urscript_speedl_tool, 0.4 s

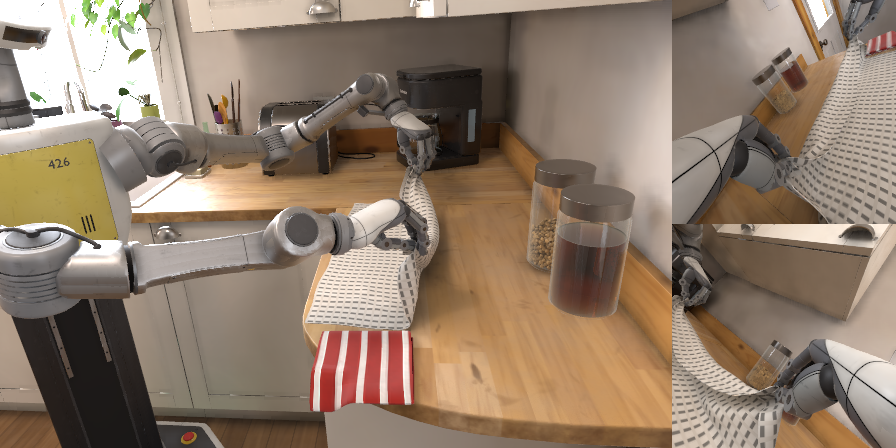R 106 363 756, 60 74 29, 67 -67 31, 0, tips 19 52 131, 26 62 136, 5 57 135, -11 53 131. L 184 363 1224, 6 100 -7, -68 9 72, 0, tips 20 -56 129, 25 -67 137, 5 -59 135, -11 -55 131. Camera 492, -3 38 92, 100 7 0

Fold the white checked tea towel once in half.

speedl(in_tool([0.001, 0.000, 0.000, 0.00, 0.00, 0.00]), a=5) # right
rq_move(255) # right
set_thumb([0.000, 0.000, 0.000]) # right
set_index([0.000, 0.000, 0.000]) # right
set_middle([0.000, 0.000, 0.000]) # right
set_ring([0.000, 0.000, 0.000]) # right
speedl(in_tool([0.001, 0.000, -0.001, 0.00, 0.00, 0.00]), a=5) # left
rq_move(255) # left
set_thumb([0.000, 0.000, 0.000]) # left
set_index([0.000, 0.000, 0.000]) # left
set_middle([0.000, 0.000, 0.000]) # left
set_ring([0.000, 0.000, 0.000]) # left
